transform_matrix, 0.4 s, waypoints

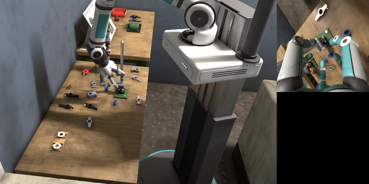R 339 -301 123, -43 -19 -88, 86 -40 -33, 68, tips 0 -42 147, 40 -13 146, 25 34 147, -24 34 147, -39 -13 147. Base. Camera 596 873 937, -26 -76 -60, -96 28 6
matrix: 0.289 0.855 -0.430 0.339 0.898 -0.398 -0.187 -0.301 -0.331 -0.333 -0.883 0.123; gripper: 0.068; thumb: 0.000 -0.042 0.147; index: 0.040 -0.013 0.146; middle: 0.025 0.034 0.147; ring: -0.024 0.034 0.147; little: -0.039 -0.013 0.147
base: 0.000 0.000 0.000

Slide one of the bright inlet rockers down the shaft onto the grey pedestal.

matrix: 0.442 0.877 -0.187 0.364 0.891 -0.453 -0.018 -0.200 -0.100 -0.159 -0.982 0.117; gripper: 0.055; thumb: 0.000 -0.034 0.146; index: 0.034 -0.011 0.146; middle: 0.021 0.028 0.146; ring: -0.020 0.028 0.146; little: -0.031 -0.010 0.146
